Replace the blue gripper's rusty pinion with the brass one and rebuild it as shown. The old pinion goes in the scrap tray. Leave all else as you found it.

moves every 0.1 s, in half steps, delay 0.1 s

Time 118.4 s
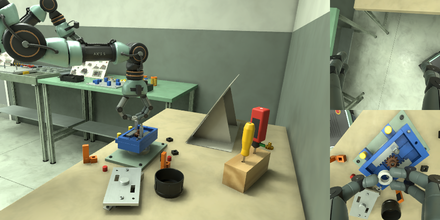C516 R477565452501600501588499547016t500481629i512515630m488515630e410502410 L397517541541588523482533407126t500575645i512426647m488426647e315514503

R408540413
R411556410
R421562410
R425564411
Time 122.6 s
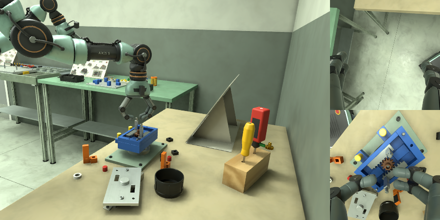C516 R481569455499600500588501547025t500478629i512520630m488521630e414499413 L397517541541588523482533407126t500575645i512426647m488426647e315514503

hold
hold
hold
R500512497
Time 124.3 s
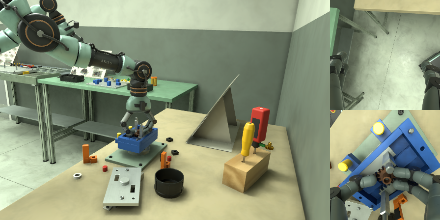C516 R481581455500600500588500547024t500479629i512520630m488520630e418496414 L397517541541588523482533407126t500575645i512426647m488426647e315514503

Rt500503500i500495500m500495500
Rt500502500i500495500
Rt500502500i500495500m500496500
Rt500503500i500495500m500495500
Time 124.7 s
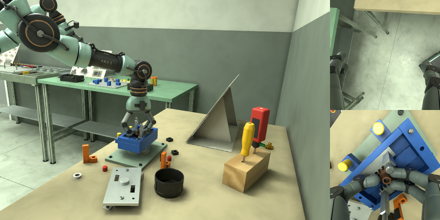C516 R481581455500600500588500547014t500483629i512514630m488515630e418496414 L397517541541588523482533407126t500575645i512426647m488426647e315514503

Rt500503500i500495500
Rt500504500i500495500m500495500
Rt500504500i500501500m500495500
Rt500504500i500501500m500501500
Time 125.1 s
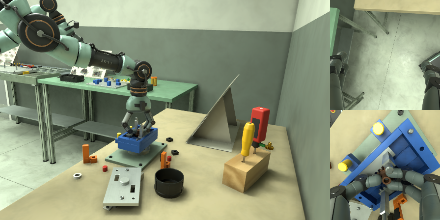C516 R481581455500600500588500547006t500487629i512509631m488510630e418496414 L397517541541588523482533407126t500575645i512426647m488426647e315514503

Rt500500499i500498499m500499499
Rt500501498i500495498m500498498
Rt500503497i500494497m500495497
Ri500495498
Rt500502499i500497499m500497499
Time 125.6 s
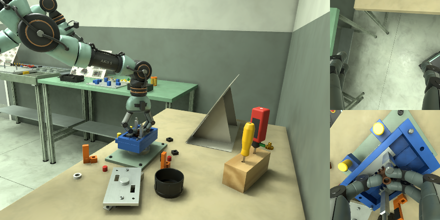C516 R481581455500600500588500547004t500488629i512508630m488510630e418496414 L397517541541588523482533407126t500575645i512426647m488426647e315514503

hold
hold
hold
R498484499
R498468499
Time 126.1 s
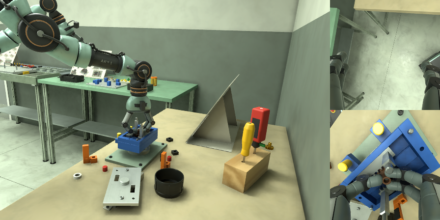C516 R481581455500600500588500547004t500488629i512508631m488509630e418496414 L397517541541588523482533407126t500575645i512426647m488426647e315514503

R497460498
R494458495
R482448484t500503499
R463444466i500497498m500497498
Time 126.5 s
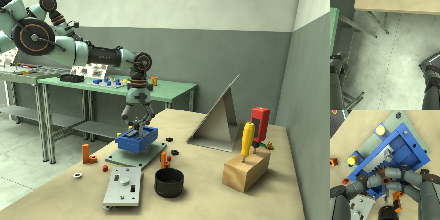C516 R481572455500600500588499547003t500488629i512508630m488509630e415498413 L397517541541588523482533407126t500575645i512426647m488426647e315514503

R447466431499502502500t500504498i500496498m500496498
R439494399
R444514377500502500500t500504498m500495498
R458520375500502500500
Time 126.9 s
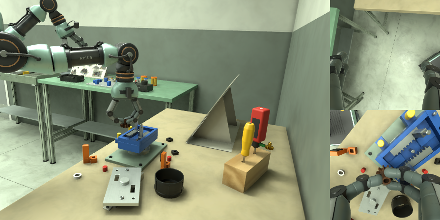C516 R470567439500600500589500546003t500488629i512507630m488509630e402509401 L397517541541588523482533407126t500575645i512426647m488426647e315514503

R468522373
R476524372499502502500
R482522374500504500500
R484520371
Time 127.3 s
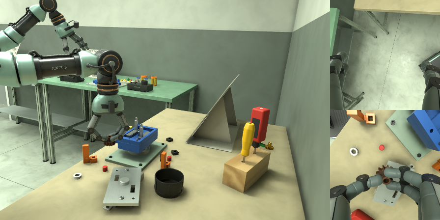C516 R464573412500600500589500545002t500488629i512507630m488508630e394513376 L397517540541588523482533407126t500575645i512426647m488426647e315514503

R488518369500502500500
R494516368
R498516369502502501500
R502516372
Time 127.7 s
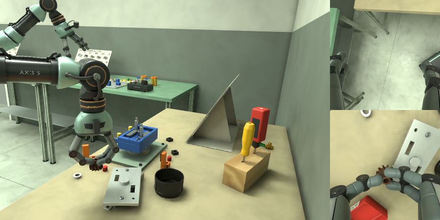C516 R462577384500600500590500544002t500488629i512507630m488508630e393505349 L397517540541588523482533407126t500575645i512426647m488426647e315514503

R503514370500502500500
R506512373
R509512372
R511512376
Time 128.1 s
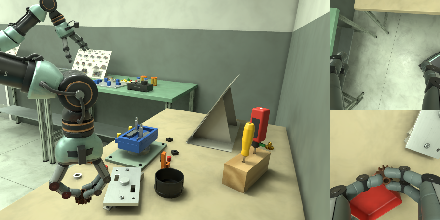C516 R463580356500600500590500543002t500488629i512507630m488508630e395491330 L397517540541588524482533407126t500575645i512426647m488426647e315514503

R511512392
R510514406
R506516434
R505514458
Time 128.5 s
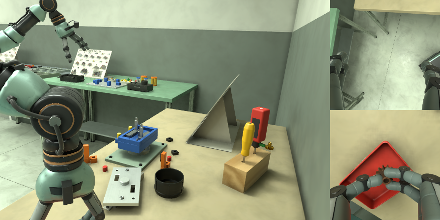C516 R466584333500600501590500543002t500488629i512507630m488508630e399483324 L397517540541588524482533407126t500575645i512426647m488426647e315514503

R501508483
hold
hold
hold
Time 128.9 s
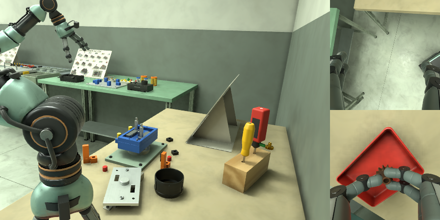C516 R467586330500600501590500543002t500488629i512507630m488508630e400484325 L397517540541588524482533407126t500575645i512426647m488426647e315514503

hold
hold
hold
R496496502
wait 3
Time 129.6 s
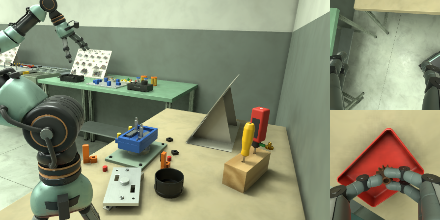C516 R466586330500600500590500543002t500488629i512507630m488508630e400484325 L397517540541588524482533407126t500575645i512426647m488426647e315514503

R494520501498510493500
R492542504497516488500
R492546504499512492500
R497536500
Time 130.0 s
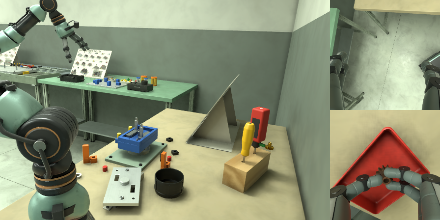C516 R466592330505600499593496536002t500488629i512507630m488508630e398487327 L397517540541588524482533407126t500575645i512426647m488426647e315514503

R499526502
R499518502
R497508500
hold
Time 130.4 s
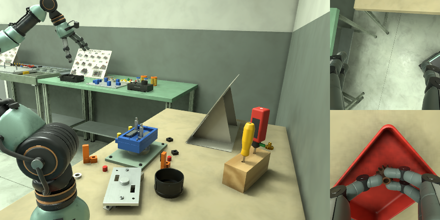C516 R466598330505600499593495535002t500488629i512507630m488508630e398492332 L397517540541588524482533407126t500575645i512426647m488426647e315514503

hold
Rt500502499i500499500m500497499
R497500500t500499500i500499500m500499500
Rt500498500i500502500m500501500
Rt500497500i500503500m500503500
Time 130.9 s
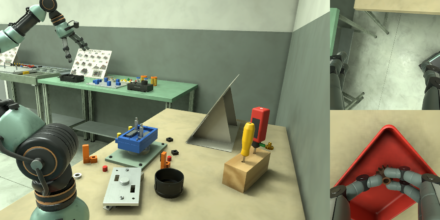C516 R466598330506600499593495535003t500488629i512507630m488508631e398492332 L397517540541588524482533407126t500575645i512426647m488426647e315514503

Rt500496500i500505500m500504500
Rt500492500i500511500m500510500
Rt500494500i500511500m500510500
Rt500495501i500508500m500507500
